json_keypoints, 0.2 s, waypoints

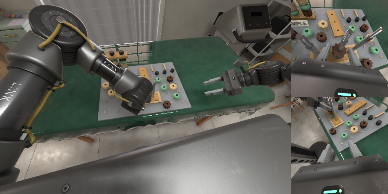R 357 -391 174, 33 69 -65, 90 -43 0, 54. L 465 -93 107, 68 -35 -64, -46 -89 0, 54. Camera 118 -17 598, 52 -13 -84, -24 -97 0
{"right": {"points": [317.8, -473.6, 251.4, 323.9, -375.1, 173.7, 390.9, -407.0, 174.0]}, "left": {"points": [383.6, -51.6, 183.8, 448.5, -126.3, 106.5, 482.3, -60.5, 106.6]}}

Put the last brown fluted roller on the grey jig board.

{"right": {"points": [316.7, -474.0, 250.6, 323.6, -375.0, 173.6, 390.4, -407.3, 173.9]}, "left": {"points": [383.6, -51.0, 176.8, 447.8, -126.5, 99.6, 482.2, -61.0, 99.6]}}
